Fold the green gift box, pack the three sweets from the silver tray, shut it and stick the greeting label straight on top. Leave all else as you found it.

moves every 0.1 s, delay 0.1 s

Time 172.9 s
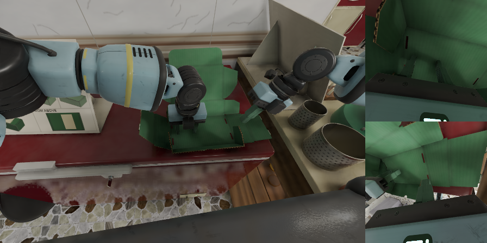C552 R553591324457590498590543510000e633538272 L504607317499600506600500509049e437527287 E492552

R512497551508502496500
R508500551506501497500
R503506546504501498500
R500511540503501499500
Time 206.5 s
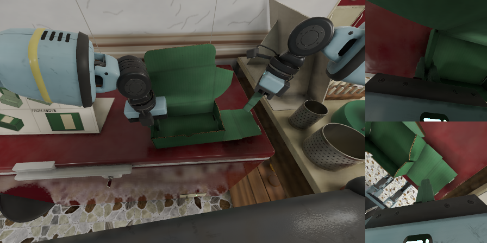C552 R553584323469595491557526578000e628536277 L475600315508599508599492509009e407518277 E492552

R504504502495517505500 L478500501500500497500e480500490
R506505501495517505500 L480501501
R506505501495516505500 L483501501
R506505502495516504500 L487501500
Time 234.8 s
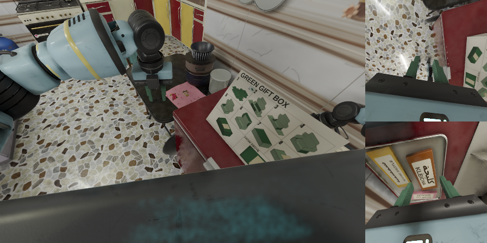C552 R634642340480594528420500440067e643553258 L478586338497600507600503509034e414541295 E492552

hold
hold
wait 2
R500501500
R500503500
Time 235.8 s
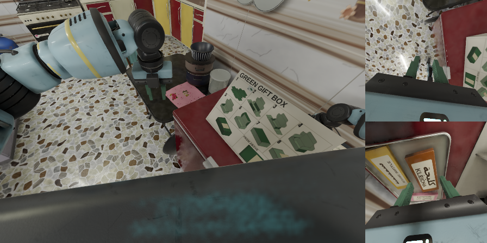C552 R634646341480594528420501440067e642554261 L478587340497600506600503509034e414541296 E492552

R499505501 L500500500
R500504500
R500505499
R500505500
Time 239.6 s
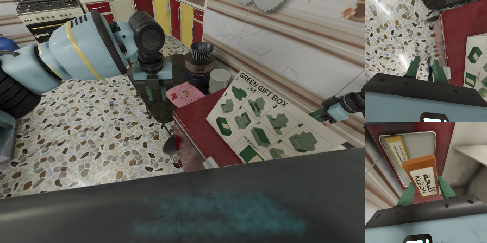C552 R633611337477594526426500432057e646544247 L478587339497600507600503509034e414541296 E492552

R498457494500496500500
R499457494500495500500
R499458491500495500500
R497461486499495500500
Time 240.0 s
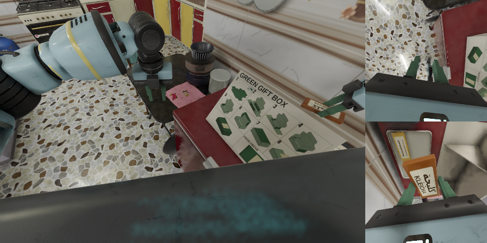C552 R633593334476594524431501428057e646542243 L478587339497600507600503509034e414541296 E492552

R492466480499492501500e501499487
R488473474500489501500e501500483
R485478468500487500500e501498478
R483481464500486500500e501497475
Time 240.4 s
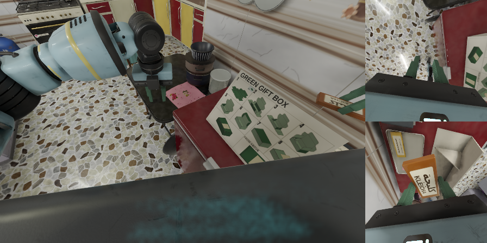C552 R628579322472594520443501418057e647541235 L478587339497600506600503509034e414541295 E492552

R480486462500487501500
R479492462499488501500
R478496462499490500500
R477497462500491500500
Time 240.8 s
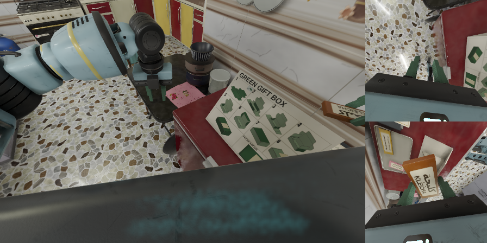C552 R619576307469594515458501409057e646540224 L478588340497600506600503509034e414542296 E492552

R477499463500492501500
R480501467499492501500
R485501476499494501500e496503483
R490501485500496501500
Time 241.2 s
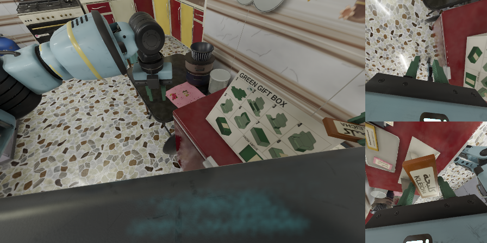C552 R611575293468594511469500405057e644540213 L478587340497600507600502509034e414541296 E492552

R495501493
hold
hold
hold
B500500497
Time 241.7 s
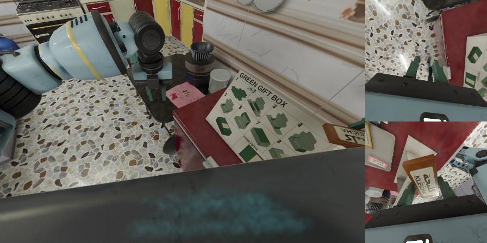C552 R610576291467594510470500405057e644540211 L478587340497600507600503509034e414541296 E492552

B500500489
B500500476
B500500463
B500500452
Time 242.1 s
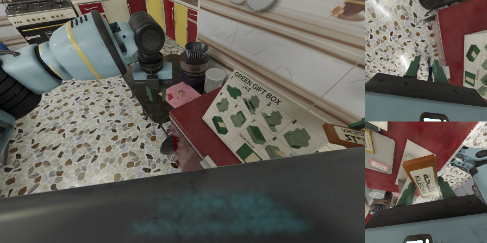C552 R610576291467594510470500405057e644540211 L478587340497600507600502509034e414541296 E492552

B500500443
B500500435
B500500429
B500500427
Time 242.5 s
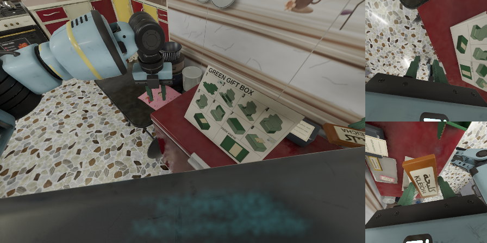C552 R610576291467594511470500405057e643540211 L478587340497600506600503509034e414541296 E492552

B500500424
B500500425
B500500428
B500500433
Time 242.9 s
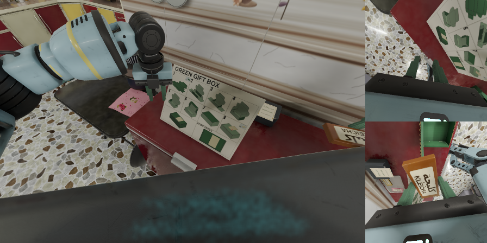C552 R610576291467594511470500405057e643540211 L478587340497600506600503509034e414541296 E492552

B500500440
B500500449
B500500459
B500500470
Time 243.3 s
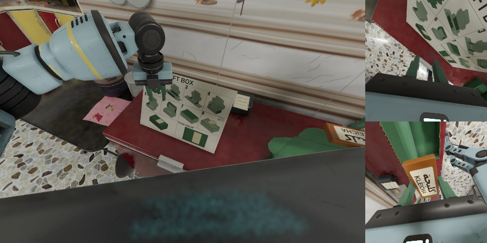C552 R610576291467594511470500405057e643540211 L478587340497600506600503509034e414541296 E492552

B500500483
hold
hold
R501509499 B500500500
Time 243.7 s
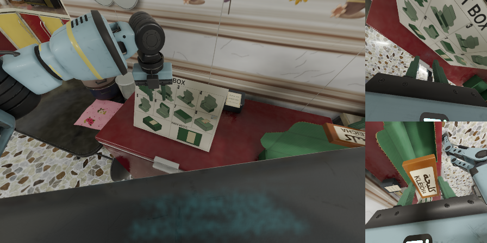C552 R610576291467594511470500405057e644540211 L478587340497600507600503509034e414541296 E492552

R502519497
R504530496
R505538496e497502491
R505542496e498503493
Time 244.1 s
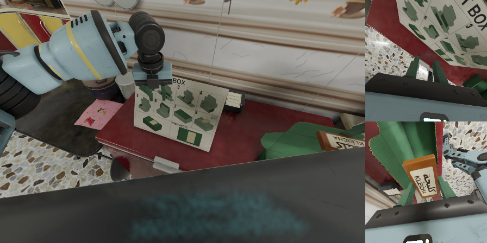C552 R611588289467594510470500405057e642540208 L478587340497600507600502509034e414541296 E492552

R505543497500501499500e499501496
R503542497
R501542498
R500541499e502503507
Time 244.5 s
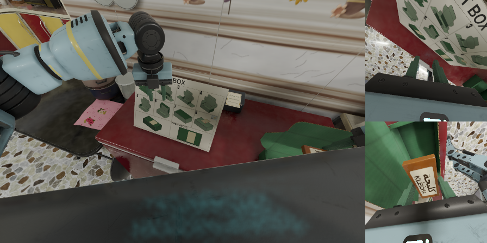C552 R612607288467594510470500405057e643540208 L478587340497600507600502509034e414541296 E492552

R500541500e503505509
R500540500e504504512
R500541499e504504515
R501542499e504504517
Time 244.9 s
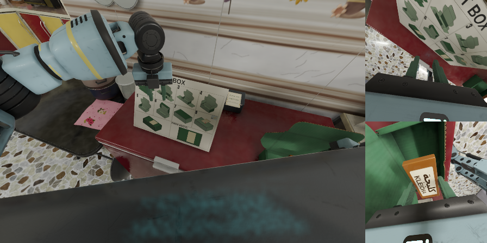C552 R612625288467594511470500405057e644542214 L478587340497600507600502509034e414541296 E492552

R502543499e504505520
R501538500e504506520
R501534501
R500525501
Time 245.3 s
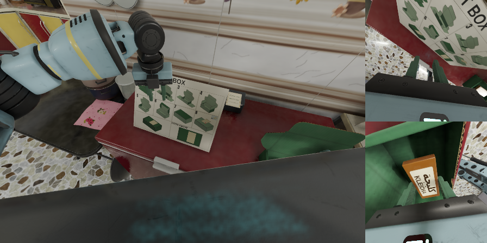C552 R613643288467594511470500405057e646545223 L478587340497600507600502509034e414541296 E492552

R500515500
R500507500
hold
hold
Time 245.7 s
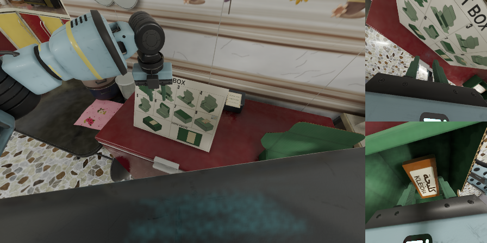C552 R613647288468594511470500405057e646545226 L478587340497600507600503509034e414541296 E492552

hold
R500501500
R499503499
R499505499
R500505500
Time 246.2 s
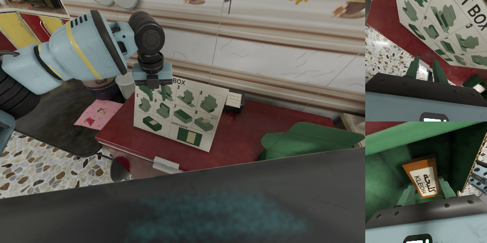C552 R613648288468594511469500405057e647545227 L478587340497600507600503509034e414541296 E492552

R500505501
R500505501
R499505500
R499504499
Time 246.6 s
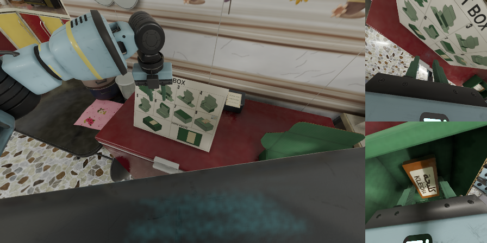C552 R613650288468594511470501405058e647546229 L478587340497600507600503509034e414541296 E492552

R500500500500500500514
R500500500500500500512
hold
hold
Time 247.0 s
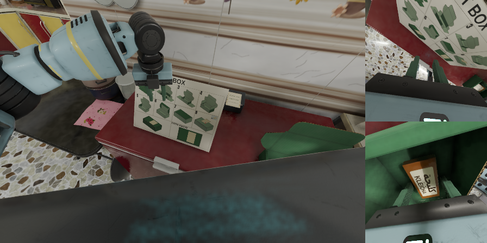C552 R613650288468594511470501405070e647546229 L478587339497600507600503509034e414541296 E492552

hold
hold
R500490500
R500479500
R499464500
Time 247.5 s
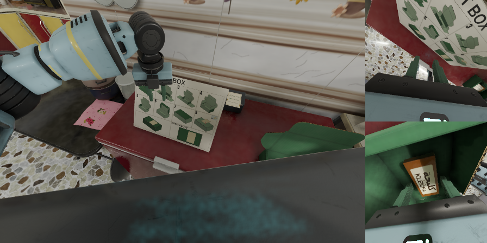C552 R613646288468594511470501405070e646545225 L478587339497600507600503509034e414541296 E492552

R499451500e495493469
R500445500499500499500e494493469
R501445500e494494475
R502446500499500498500e495494480
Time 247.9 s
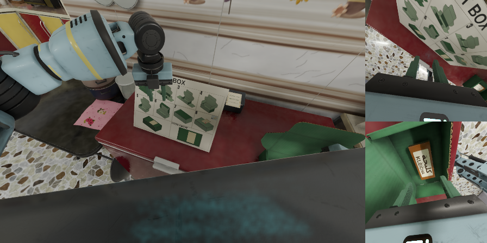C552 R613623288469594511470501405070e644541212 L478587339497600506600503509034e414541296 E492552

R502446500499500497500e496495485
R501446500499500497500e497496490
R500445500498500498500e498497495
R500445500498500498500e499498499
